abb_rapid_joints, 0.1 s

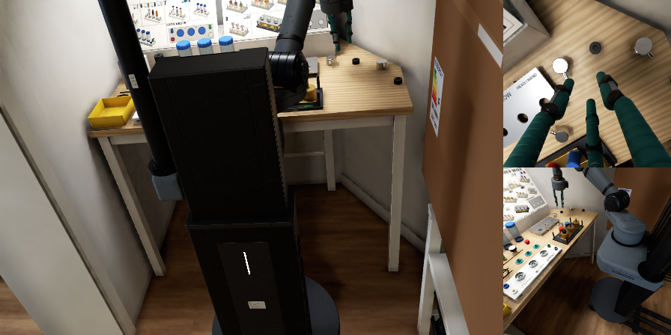R joints 48 -32 50 54 -23 76 135, 676 -275 934, 18 -8 -98, 13 -99 11, 44. Torso joints 712. Base. Camera -930 -234 1632, 78 18 -60, 11 -98 -15
MoveAbsJ [48.3,-32.1,50.0,54.2,-23.4,76.2,135.1], vmax, fine, tool0;
g_MoveTo 44.1;
Set_torso [711.7];
Set_base [0.0,0.0,0.0];

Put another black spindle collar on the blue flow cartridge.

MoveAbsJ [41.2,-20.7,57.7,40.1,-24.6,81.1,131.6], vmax, fine, tool0;
